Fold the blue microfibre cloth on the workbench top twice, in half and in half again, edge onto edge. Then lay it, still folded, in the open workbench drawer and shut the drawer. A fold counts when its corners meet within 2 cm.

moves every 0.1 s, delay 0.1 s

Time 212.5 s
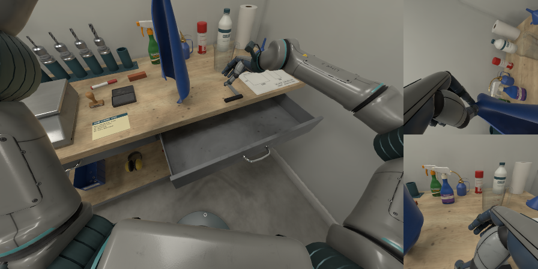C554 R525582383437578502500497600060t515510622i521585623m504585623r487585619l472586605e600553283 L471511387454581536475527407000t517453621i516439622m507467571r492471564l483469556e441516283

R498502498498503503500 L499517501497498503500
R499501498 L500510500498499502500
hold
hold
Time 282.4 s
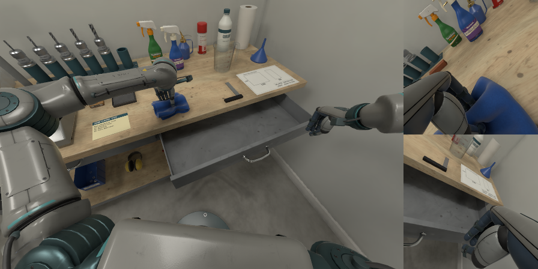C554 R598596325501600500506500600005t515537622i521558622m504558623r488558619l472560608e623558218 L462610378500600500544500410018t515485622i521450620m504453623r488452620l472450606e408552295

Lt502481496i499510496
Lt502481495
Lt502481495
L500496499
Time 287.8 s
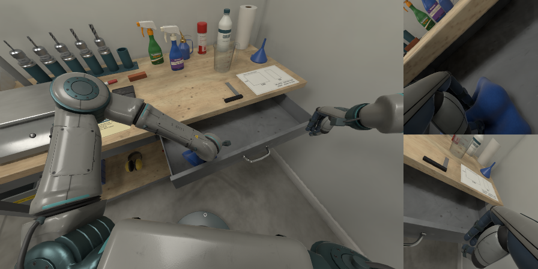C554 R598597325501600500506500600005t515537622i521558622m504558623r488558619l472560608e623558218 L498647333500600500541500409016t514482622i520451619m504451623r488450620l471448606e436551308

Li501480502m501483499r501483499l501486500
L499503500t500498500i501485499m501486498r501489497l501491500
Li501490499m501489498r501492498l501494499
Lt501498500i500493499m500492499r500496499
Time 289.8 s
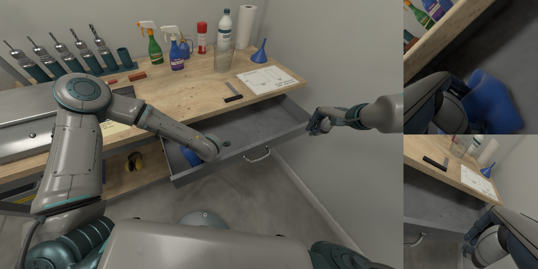C554 R598597325501600500506500600005t515537622i521558622m504558623r488558619l472560608e623558218 L499648333500600500541500409056t516483621i521411623m504412622r488413620l472412605e436551308

Lt500522499i501489497m500486500r500489499l500492496
Lt500515497i500493497m500491499r500491499
Lt501510498m500494499r500491498
Lt500499500i500499499m500497499r500498499l500501501
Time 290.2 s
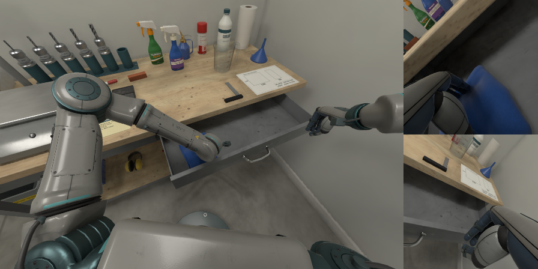C554 R598597325501600500506500600005t515537622i521558622m504558623r488558619l472560608e623558218 L499648333500600500541500409093t515510622i521397619m504396623r488399620l472401600e436551308

Lt500488503i500506502m500503501r500505500l500503501
Lt500479503i500510503m500507501r500507501
Lt500478502i500511503m500508501
hold
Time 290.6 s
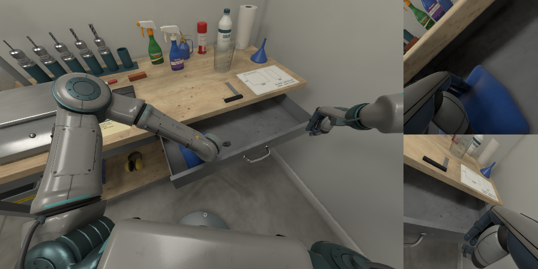C554 R598597325501600499506500600005t515537622i521558622m504558623r488558619l472560608e623558218 L498648333500600500541500409091t515503623i521400620m504396623r488399619l472403601e436551308

Lt500494499i500505501m500505500r500504500l500502501
Lt500497499i500507502m500509500r500510500l500507504
Lt500501499r500510500
Lt500502499i500504501r500508500l500506503
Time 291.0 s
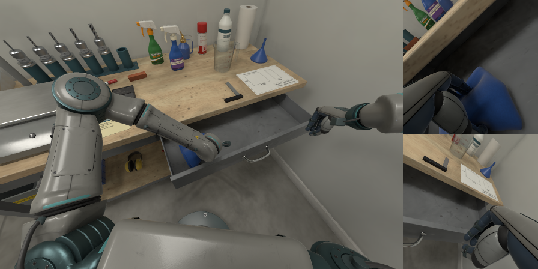C554 R598597325501600499506500600005t515537622i521558622m504558623r488558619l472560608e623558218 L498648333500600500541500409068t515489623i521408622m504404623r488407619l472407603e436551308

Lt500503499r500505500l500504501
Lt500503499
Lm500503500r500503500
Ll500501501
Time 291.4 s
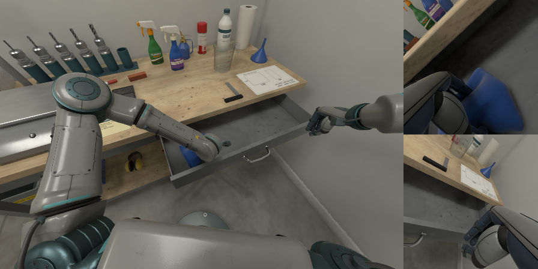C554 R598597325501600499506500600005t515537622i521558622m504558623r488558619l472560608e623558218 L498648333500600500541500409068t515492622i521410623m504407623r488412619l472413605e436551308

Lr500503500
Li500501500m500503500
Ll500501500
hold
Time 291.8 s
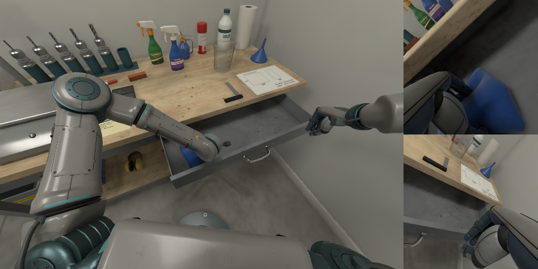C554 R598597325501600499506500600005t515537622i521558622m504558623r488558619l472560608e623558218 L498648333500600500541500409069t515493622i521410623m504408623r488414619l472413605e436551308

Li500501500m500503500r500502500l500501500
hold
Ll500501501
Li500501500
hold
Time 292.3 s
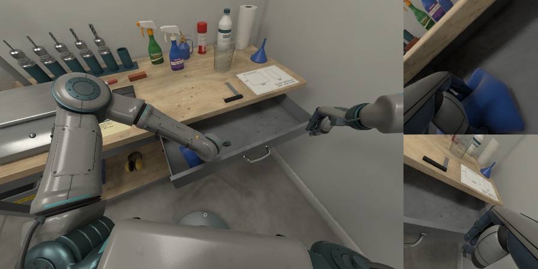C554 R598597325501600499506500600005t515537622i521558622m504558623r488558619l472560608e623558218 L498648333500600500541500409068t515493622i521411623m504409623r488416619l472415605e436551308

Lt500499500
hold
Li500501500m500502500r500502500l500501500
Lm500503500
hold
Lt500499500i500502500
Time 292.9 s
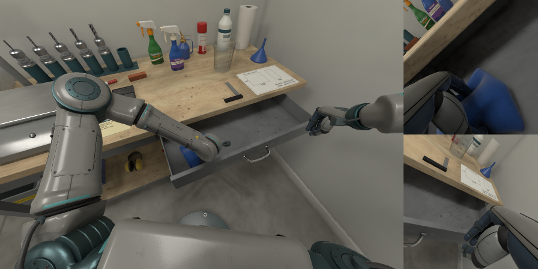C554 R598597325501600499506500600005t515537622i521558622m504558623r488558619l472560608e623558218 L498648333500600500541500409066t515492622i521412623m504410623r488417619l472416606e436551308

hold
Lr500501500l500501500
Lt500499500m500503500r500502500
hold
Li500502500
Lt500499500l500501501
Lr500502500
Lt500499500m500503500
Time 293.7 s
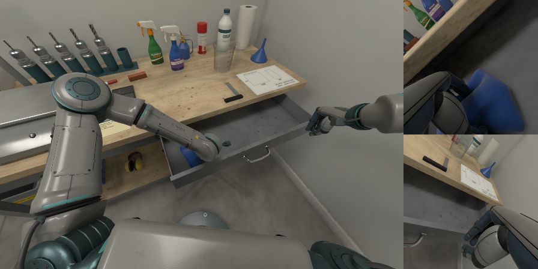C554 R598597325501600499506500600005t515537622i521558622m504558623r488558619l472560608e623558218 L498648333500600500541500409062t515491622i521414622m504412623r488418619l472418606e436551308

Lt500499500i500502501l500501500
hold
Lt500499500
Lr500501500
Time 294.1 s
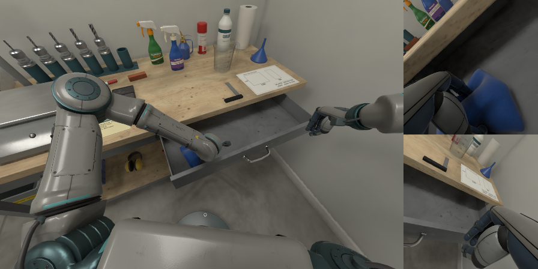C554 R598597325501600499506500600005t515537622i521558622m504558623r488558619l472560608e623558218 L498648333500600500541500409060t516490622i521415623m504413623r488420619l472419606e436551308

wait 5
L500500499
L500498499
L500496500
L500493500
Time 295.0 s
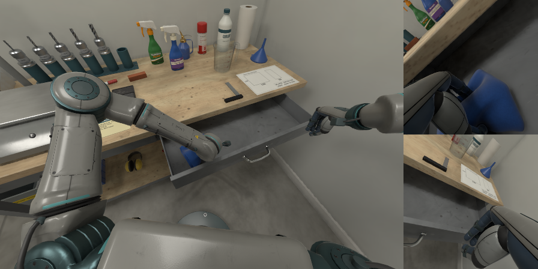C554 R598597325501600499506500600005t515537622i521558622m504558623r488558619l472560608e623558218 L498647333500600500541500409059t516489622i521416623m504414623r488420619l472419606e436551308

L500482500
L500470500e491484491
L500461500t499506500i500494499m500495500r500489500l501492498e488482489
L500457500t500516500i500483496m500483500r500477500l501486495e487479487
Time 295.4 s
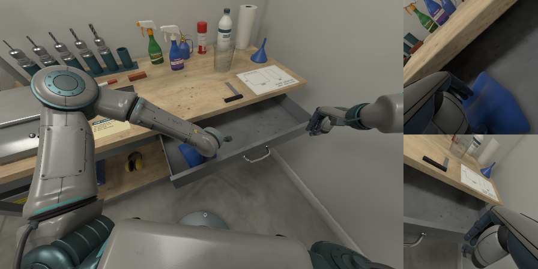C554 R598596325501600499506500600005t515537622i521558622m504558623r488558619l472560608e623558218 L498637333500600500541500409059t516489622i521416623m504415623r488420619l472419606e434546305

L499460501i500483496m500483500r500480500l501487495e490480487
L500468500t500513500l500490496e492485489
L500483500i500496499r500496500l499492497
L500495500r500497500
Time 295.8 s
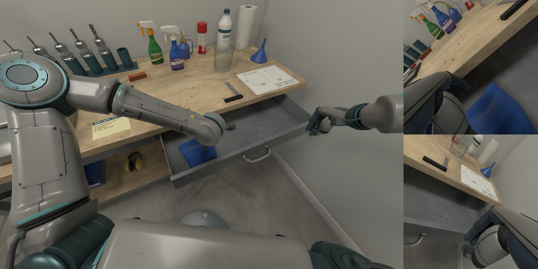C554 R598597325501600499506500600005t515537622i521558622m504558623r488558619l472560608e623558218 L498622333500600500541500409092t515506622i521399619m504398623r488399620l473404601e429538300

hold
L500500500
L498499499
L485497493
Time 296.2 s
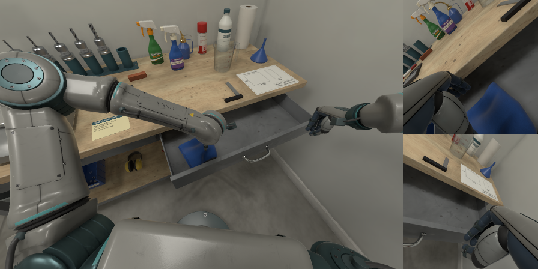C554 R598597325501600499506500600005t515537622i521558622m504558623r488558619l472560608e623558218 L498622333500600499541499409093t515508622i521399620m504398623r488396620l472400599e429538299

L472496487
L468495486e466501484
L472495488e470504485
L484497493
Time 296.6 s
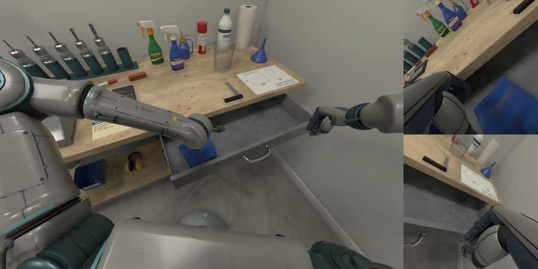C554 R598596325501600500506500600005t515537622i521558622m504558623r488558619l472560608e624558218 L487619328501600500541499409093t515508622i521399620m504397623r488396620l472400599e419537295

hold
L500500500
hold
R500503500501500500500 L499498500500501500500
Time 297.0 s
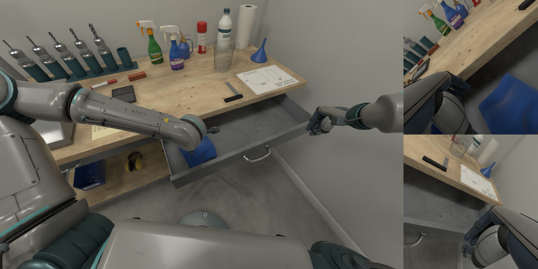C554 R598596325500600499506500600005t515537622i521558622m504558623r488558619l472560608e623558218 L485619326500600499541499409093t515508622i521399620m504397623r488396620l472400599e414537292

R502517501504500500500 L496489499501508500500
R504533502507500499500e498504489 L492479497501515500500
R504544503509500499500e499507489 L488475496500518500500
R504548503511500499500e498504491 L486476497500518500500
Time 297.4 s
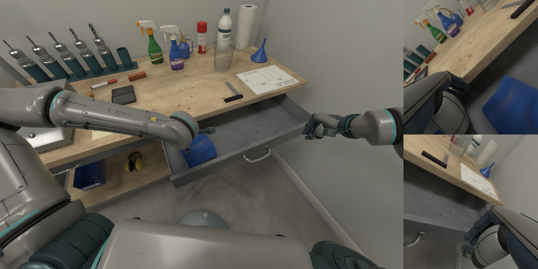C554 R599606326501600506506494600005t515537622i521558622m504558623r488558619l472560608e623559215 L482613326500600500528500404093t515508622i521399620m504397623r488396620l472400599e408539288

R505551503512500500500 L485483499500518500500
R505551503511500500500 L485489500500518500500
R504549503510500499500 L485494502499518500500
R504546503510500499500 L483496503500518500500
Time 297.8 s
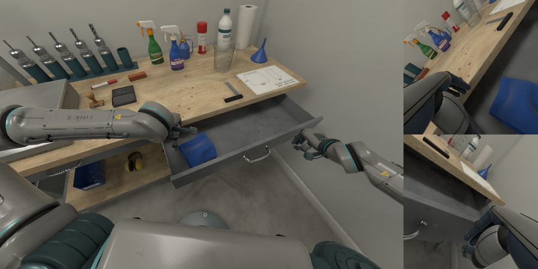C554 R602628328502597522507478597005t515537622i521558622m504558623r488558619l472560608e623561213 L476606325500600500501500400093t515508622i521399620m504397623r488396620l472400599e393549277

R503538502509500499500 L482498503500518500500
R502531501507500500500 L481499502500519500500
R502517501504500500500 L480499503500519500500
R501506501 L480499503500518501500
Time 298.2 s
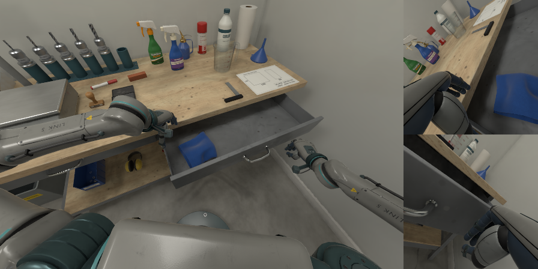C554 R603643329502594534506466594005t515537622i521558622m504558623r488558619l472560608e624569215 L467605326501600500470500405093t515508622i521399620m504397623r488396620l472400599e381565262

L481499503500518501500
L481499503500519500500
L480499503500519500500
R500500500 L481499503500518500500
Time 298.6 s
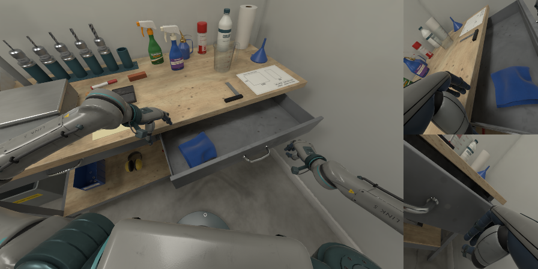C554 R603643329502594534506466594005t515537622i521558622m504558623r488558619l472560608e624569216 L460605327500600499448500415093t515508622i521399620m504397623r488396620l472400599e379572255

L481499503500518500500
L481499503500519500500
L481499503500519500500
L481499503500518501500
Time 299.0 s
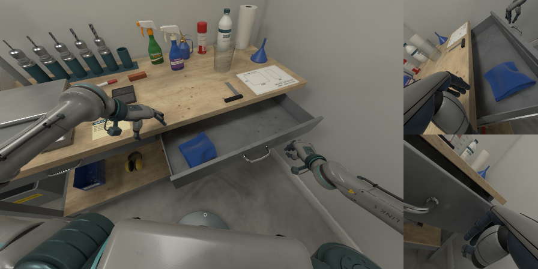C554 R603644329502594534506466594005t515537622i521558622m504558623r488558619l472560608e625569216 L452604328501600499426500432093t515508622i521399620m504397623r488396620l472400599e378577249

L481498503500518501500
L482498503500517500500
L489499502500511500500
L496500501
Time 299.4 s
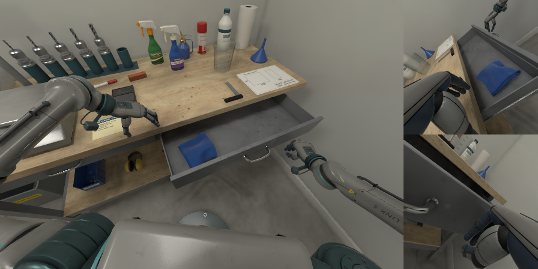C554 R603643329502594534506466594005t515537622i521558622m504558623r488558619l472560608e625569215 L444603329501600500412500453093t515508622i521399620m504397623r488396620l472400599e378577249

hold
hold
R495501512503499500500
R489501524506499499500
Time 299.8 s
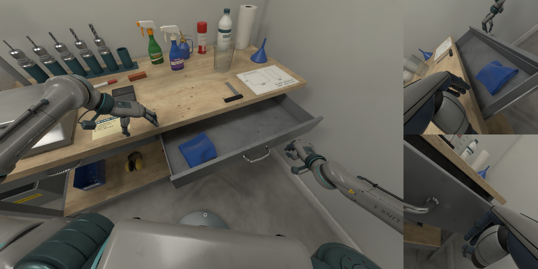C554 R603644330502594534506466594005t515537622i521558622m504558623r488558619l472560608e625569216 L443603330500600500411500454093t515508622i521399620m504397623r488396620l472400599e378577249

R484501534508499499500
R483502538509498500500
R481502541510497500500
R478502545510497499500m500505501
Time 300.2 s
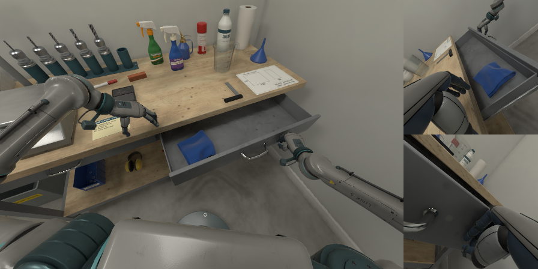C554 R597644345502589546504454589002t515537622i521555621m504554622r488558619l472560608e626576227 L443603330500600500411500454093t515508622i521399620m504397623r488396620l472400599e378577250

R477502545510498499500i500504501m500505501 L499502502
R478503543510498499500i501505501m500505501
R480504540513498499500i501506502
R481505539516497500500i501508502e489524534
